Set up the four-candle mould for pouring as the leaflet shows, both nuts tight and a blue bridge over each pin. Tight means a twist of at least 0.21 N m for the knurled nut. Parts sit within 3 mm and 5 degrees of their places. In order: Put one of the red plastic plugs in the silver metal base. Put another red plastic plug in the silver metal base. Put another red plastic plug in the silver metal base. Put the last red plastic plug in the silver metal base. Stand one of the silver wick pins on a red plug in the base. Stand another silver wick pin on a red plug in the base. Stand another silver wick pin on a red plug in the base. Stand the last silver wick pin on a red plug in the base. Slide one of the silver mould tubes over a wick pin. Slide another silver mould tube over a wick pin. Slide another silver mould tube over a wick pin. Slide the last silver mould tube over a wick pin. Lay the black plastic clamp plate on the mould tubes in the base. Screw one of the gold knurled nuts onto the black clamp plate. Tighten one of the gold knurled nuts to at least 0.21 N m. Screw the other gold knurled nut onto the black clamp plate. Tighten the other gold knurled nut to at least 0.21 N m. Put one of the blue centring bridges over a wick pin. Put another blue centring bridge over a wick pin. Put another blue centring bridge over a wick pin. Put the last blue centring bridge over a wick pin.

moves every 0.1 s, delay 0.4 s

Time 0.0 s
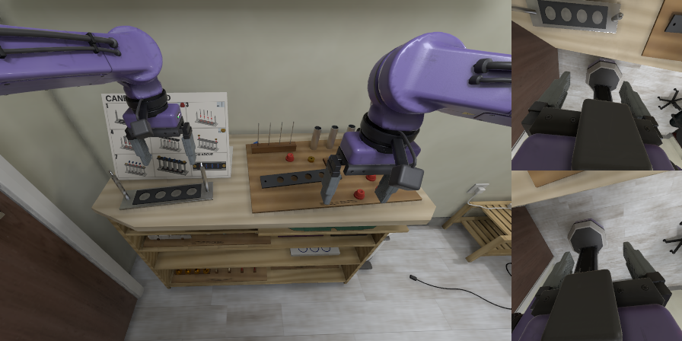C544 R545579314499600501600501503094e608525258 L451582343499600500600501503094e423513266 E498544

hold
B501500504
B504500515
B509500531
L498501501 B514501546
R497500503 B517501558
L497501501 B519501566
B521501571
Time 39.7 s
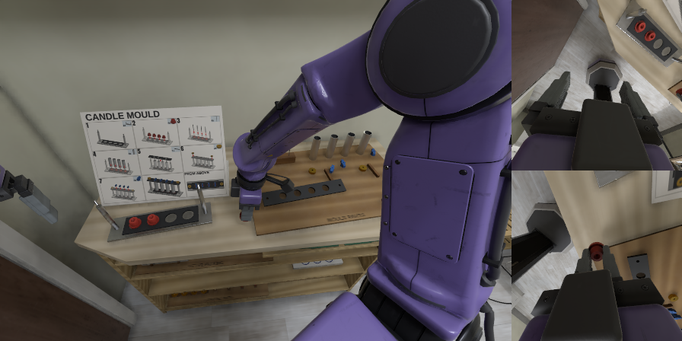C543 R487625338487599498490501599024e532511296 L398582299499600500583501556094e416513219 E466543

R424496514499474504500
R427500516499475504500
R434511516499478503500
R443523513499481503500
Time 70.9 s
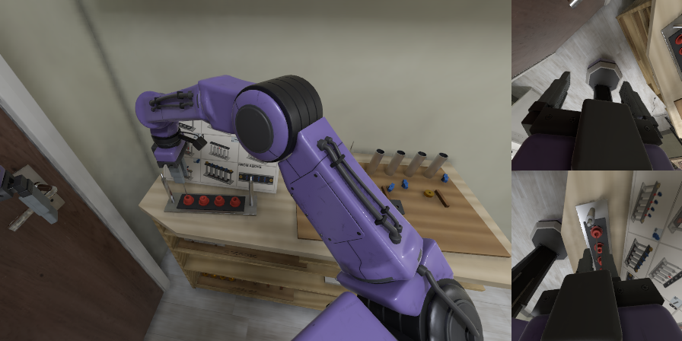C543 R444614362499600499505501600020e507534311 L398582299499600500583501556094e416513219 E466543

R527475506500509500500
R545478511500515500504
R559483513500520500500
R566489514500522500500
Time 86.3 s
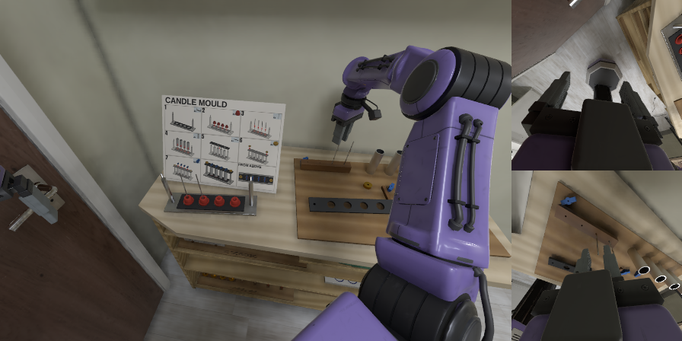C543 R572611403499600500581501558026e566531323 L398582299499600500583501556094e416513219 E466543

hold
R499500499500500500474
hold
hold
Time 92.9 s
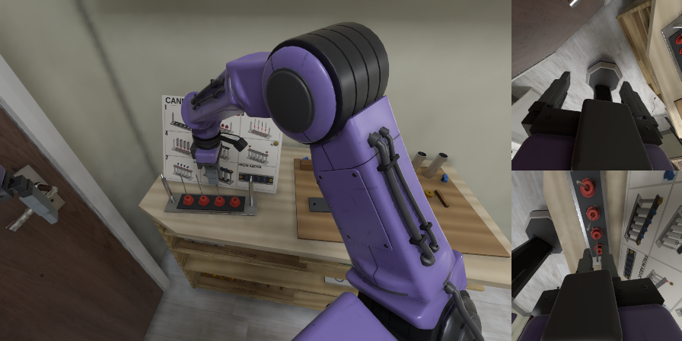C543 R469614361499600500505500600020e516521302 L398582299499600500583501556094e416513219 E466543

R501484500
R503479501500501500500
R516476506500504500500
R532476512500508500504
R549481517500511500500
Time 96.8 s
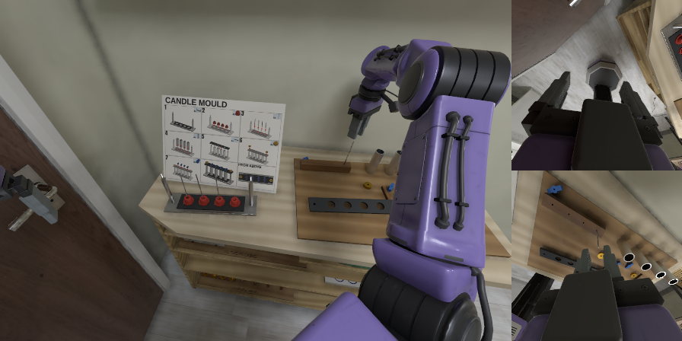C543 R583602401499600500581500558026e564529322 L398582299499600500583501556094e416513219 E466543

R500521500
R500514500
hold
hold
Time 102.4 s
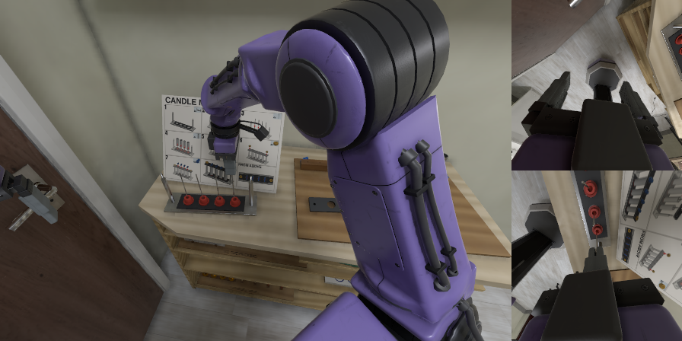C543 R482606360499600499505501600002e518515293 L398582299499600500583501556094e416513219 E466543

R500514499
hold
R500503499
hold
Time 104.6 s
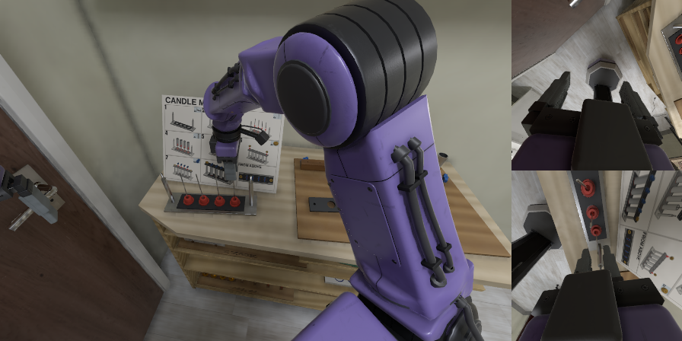C543 R485607361499600500508500600025e519514293 L398582299499600500583501556094e416513219 E466543

R571502513499522500500e520496506
R571503512500522500500
R572504510500522499500
R572504509500522499505
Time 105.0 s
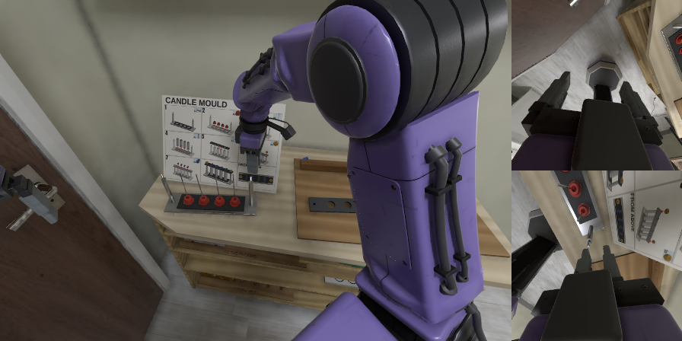C543 R504604364499600500528500596029e526511292 L398582299499600500583501556094e416513219 E466543

R572504509500522499500
R572504511500522499500
R571504513500522499500
R571503515500522499505e520506521
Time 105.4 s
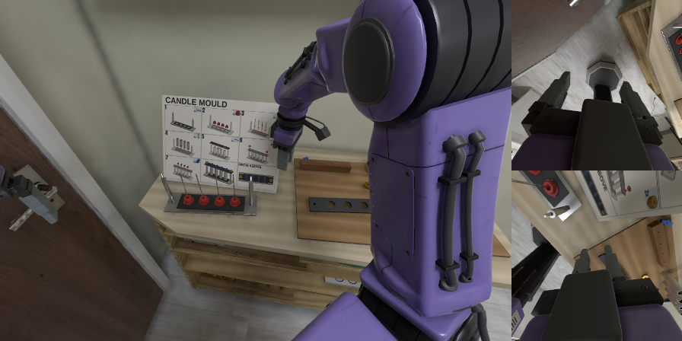C543 R526605368498600500551501586035e533510295 L398582299499600500583501556094e416513219 E466543

R570502517500522499500e521509523
R570501520500522499500e522512526
R570501523500522499500e525515528
R570502525500522500505e527519531
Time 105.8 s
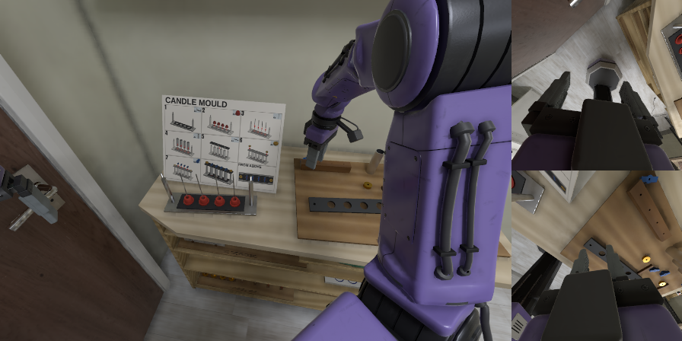C543 R549606372499600500570501572040e540511300 L398582299499600500583501556094e416513219 E466543

R569502529501522500500e530523533
R568502532501522499503
R566501535501522499500
R564500536500522499500
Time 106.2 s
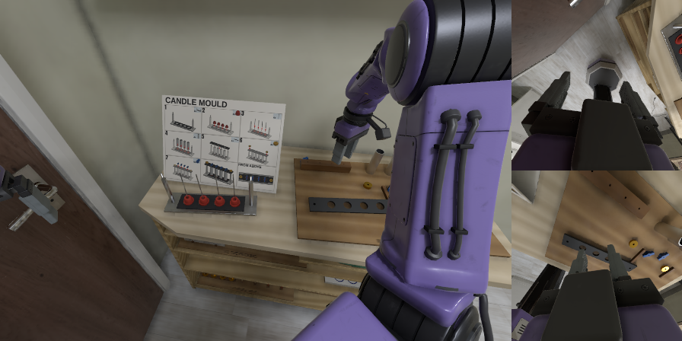C543 R571607378499600500585501553045e548515308 L398582299499600500583501556094e416513219 E466543

R560502536500521499500
R555505534501519499500
R542511526501514499500
R528514517501509499505
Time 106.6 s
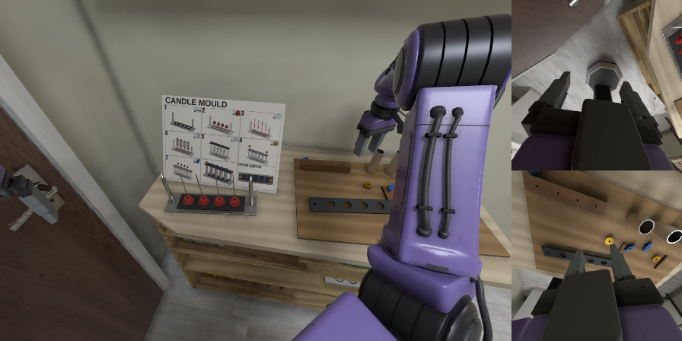C543 R592608388499600500595501531048e559525319 L398582299499600500583501556094e416513219 E466543

R514512509
R505507504501502500497
hold
hold
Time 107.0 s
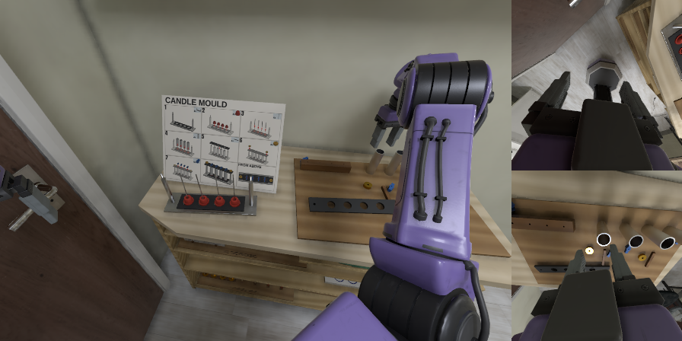C543 R608610398499600500599501512049e569538327 L398582299499600500583501556094e416513219 E466543

hold
hold
hold
R497506499
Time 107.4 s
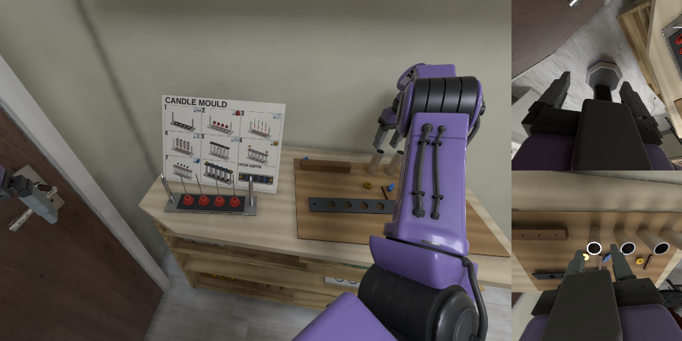C543 R611612399499600501600501509050e570540328 L398582299499600500583501556094e416513219 E466543

R494514498
R494522498
R496526498
R498525499
R500523499
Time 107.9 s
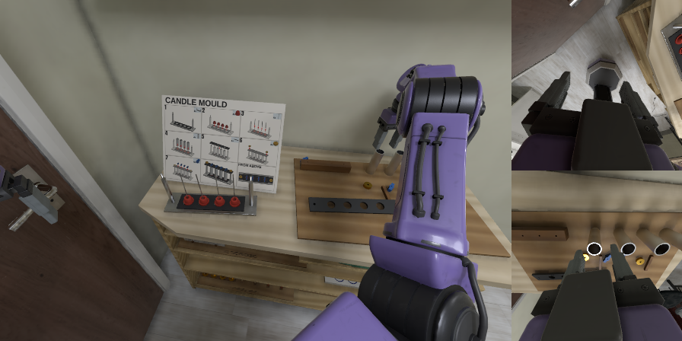C543 R610614399499600501600501509050e570540328 L398582299499600500583501556094e416513219 E466543

R500515500
hold
R500503499
hold
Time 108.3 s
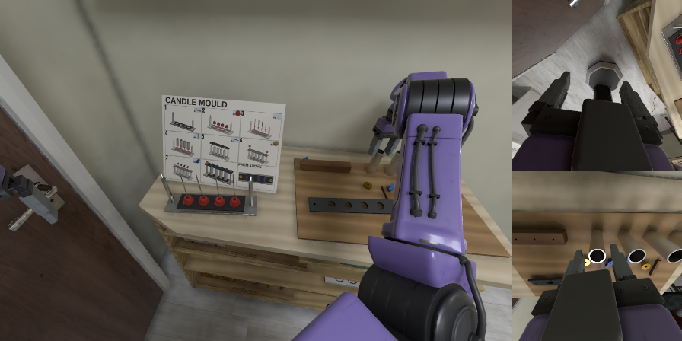C543 R609622399499600501600501509050e569542329 L398582299499600500583501556094e416513219 E466543

hold
hold
R500500500500500500460
R500500500500500500460
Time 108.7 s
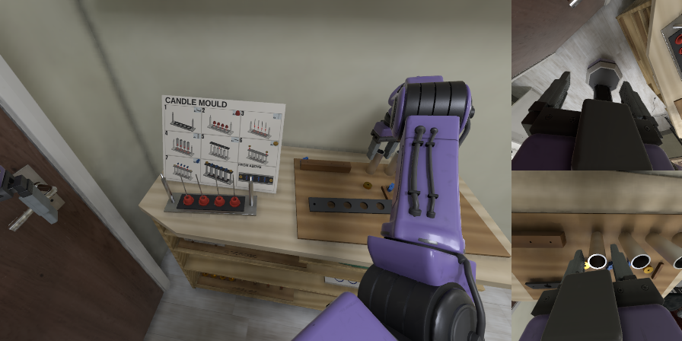C543 R609624399499600501600501509050e569542330 L398582299499600500583501556094e416513219 E466543

R500500500500500500460
R500500500500500500490
R500500500500500499490
R500500500500500499490
hold
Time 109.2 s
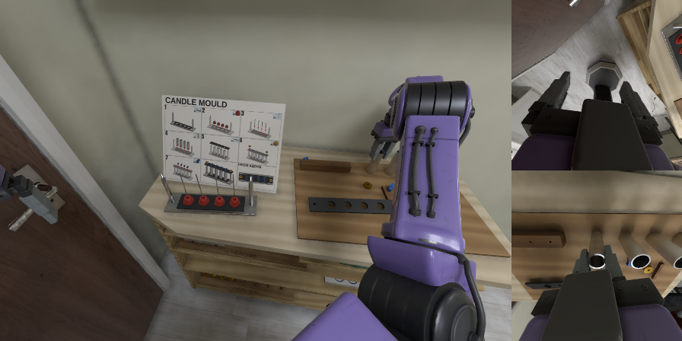C543 R609624399499600501600501509030e569542330 L398582299499600500583501556094e416513219 E466543

hold
hold
hold
hold
hold
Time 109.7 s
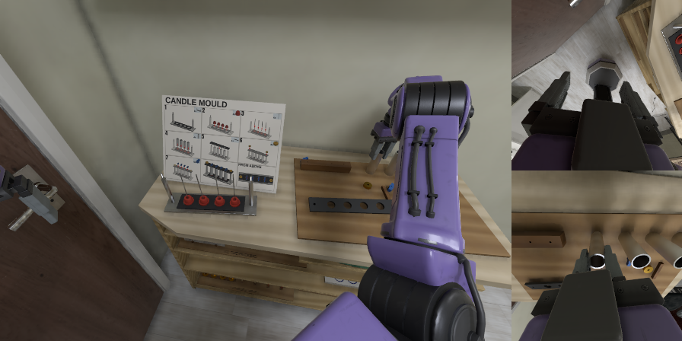C543 R609624399500600501600500509030e569542330 L398582299499600500583501556094e416513219 E466543

R501500500
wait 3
R499489499500499500500
R495476498
R482463494500495500500
R466456489500492500500e475465483
R449459484500487500500e465458478
R437465480500485500500e459458474
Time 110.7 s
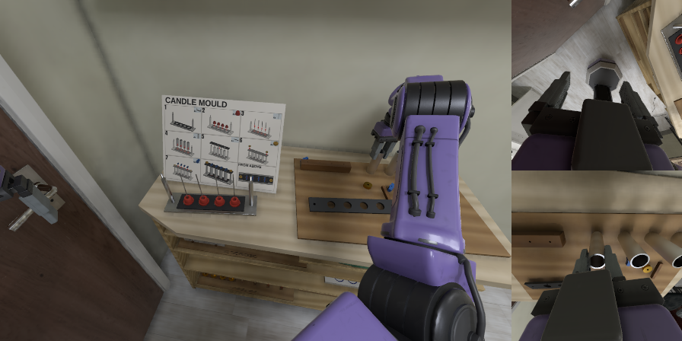C543 R609621399500600501600500510030e569541329 L398582299499600500583501556094e416513219 E466543

R430473478499483500500
R428478476499482501500
R428480475499482501500
R428480474499482501500
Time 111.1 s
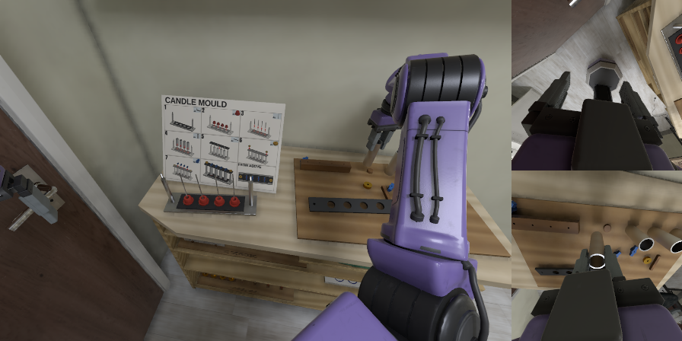C543 R596609395500600502598500521030e559529323 L398582299499600500583501556094e416513219 E466543

R429480474499482500500
R429480474499481500500e467480465
R428481474499481500500e469483466
R428482475499481501500e471486466
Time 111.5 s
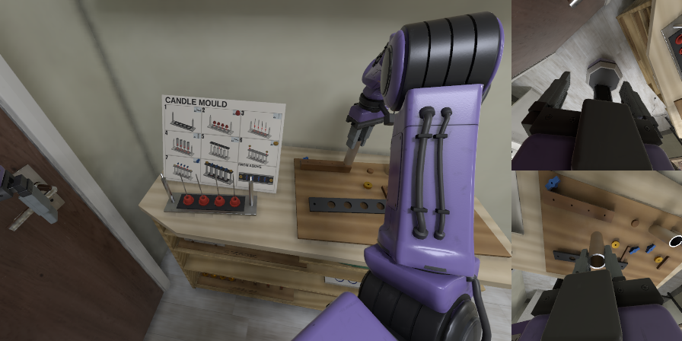C543 R574602387499600501592500539030e547518312 L398582299499600499583501556094e416513219 E466543

R429482476499482501500
R429482476499482501500
R428481476500482500500
R425482476500481500500
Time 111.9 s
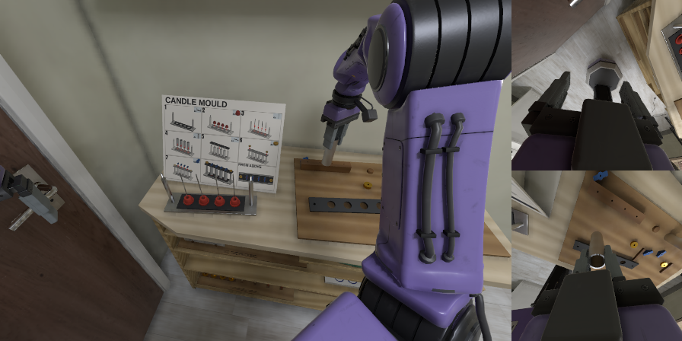C543 R551596380500600501582500557030e537512301 L398582299499600500583501556094e416513219 E466543

R424482478500481500500
R424483480499481501500e480501482
R424485483499481501500
R424486485499481501500
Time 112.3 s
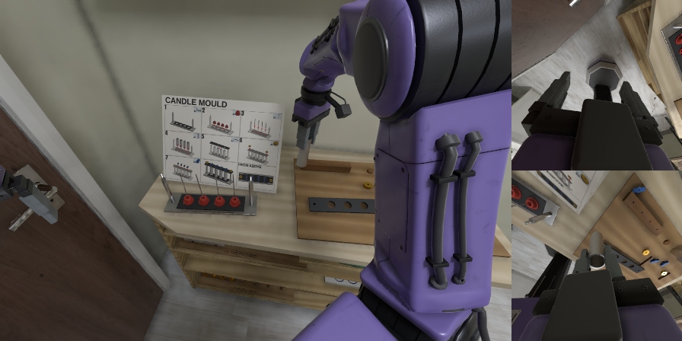C543 R529590372500600501570499572030e530510291 L398582299499600499583501556094e416513219 E466543

R423489486499481501500
R423491488500481501500
R423493489500481501500e484509511
R423493492500482501500e483512516
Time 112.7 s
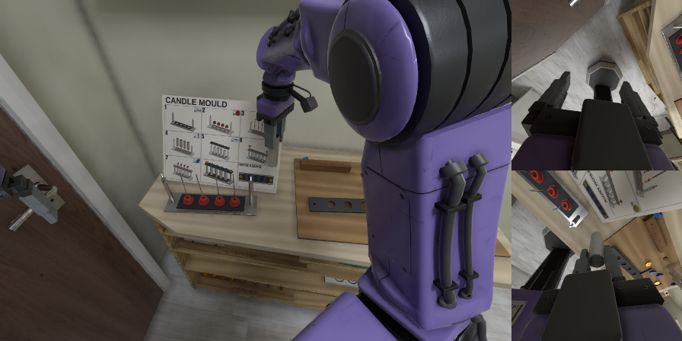C543 R506585366500600501554500584030e524510287 L398582299499600500583501556094e416513219 E466543

R422495494500482500500e484516524
R421497496500482501500e481521530
R420499499500482501500
R423501501500482501500
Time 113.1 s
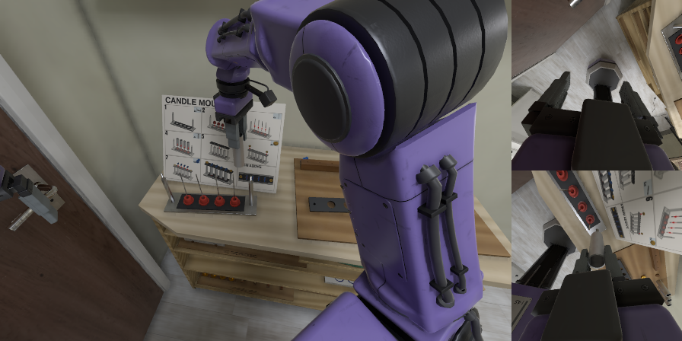C543 R482582363500600500535500594030e518513289 L398582299499600500583501556094e416513219 E466543

R433509501500484501500
R447517500500488501500
R466526499500492501500
R482533499e492514509
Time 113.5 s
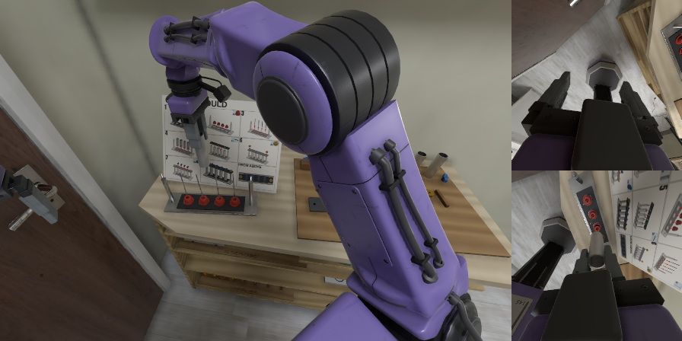C543 R457582362500600500516500599030e511521298 L398582299499600500583501556094e416513219 E466543

R493543499
R498551500e500506508
R500556500e500507509
R501556499
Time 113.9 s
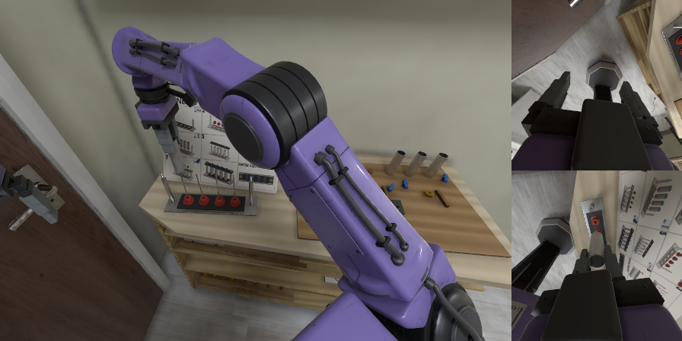C543 R444588362500600500505500600030e504530303 L398582299499600500583501556094e416513219 E466543

R501549499
R501538499
R501524499
hold
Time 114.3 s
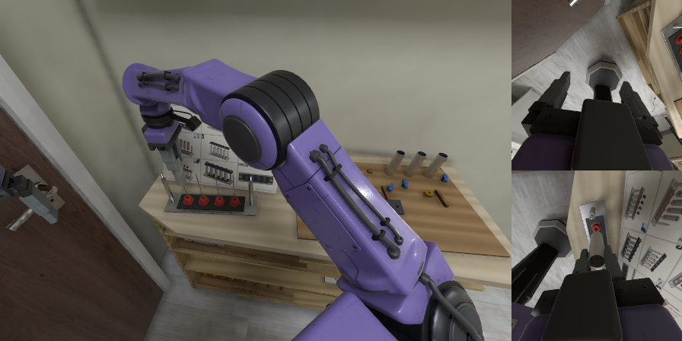C543 R444605362500600500505500600030e504533306 L398582299499600500583501556094e416513219 E466543

hold
hold
R500500500
hold
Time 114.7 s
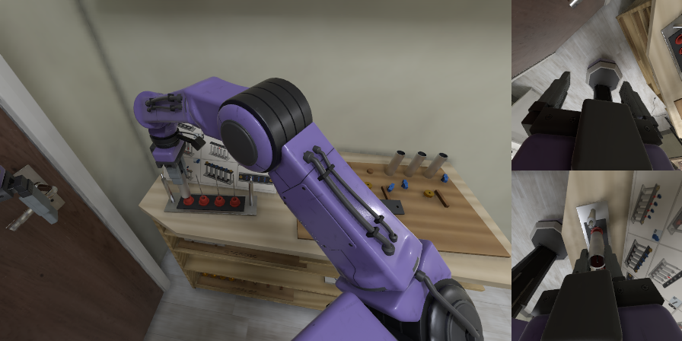C543 R444615362499600500505500600030e503535307 L398582299499600500583501556094e416513219 E466543

hold
R500500500
R500502500
R500505500
R501507500
R501508500
R501508500
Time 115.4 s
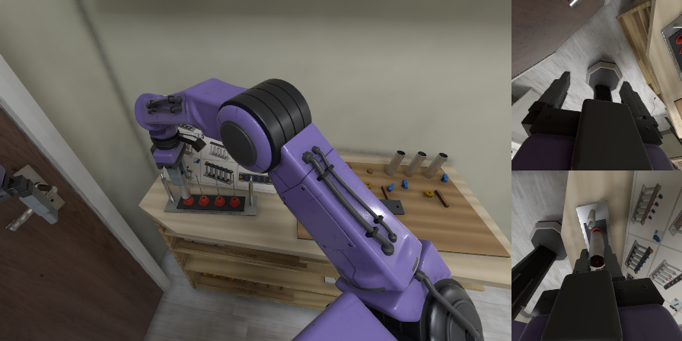C543 R444615362500600500505500600030e503535307 L398582299499600500583501556094e416513219 E466543

R500508500
R500508500
R500507500
R500507500
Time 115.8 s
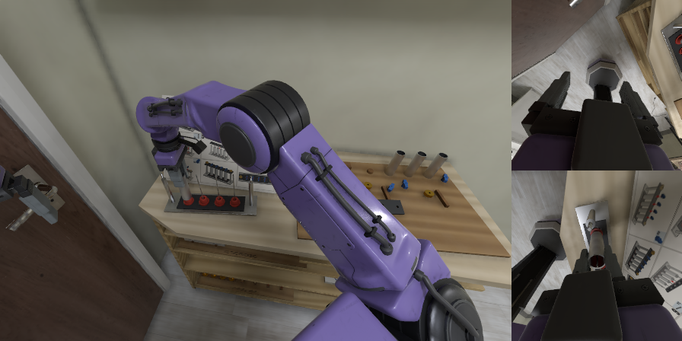C543 R444618362500600500505500600030e502536307 L398582299499600500583501556094e416513219 E466543

R500508500
R500508500
R500507500
hold
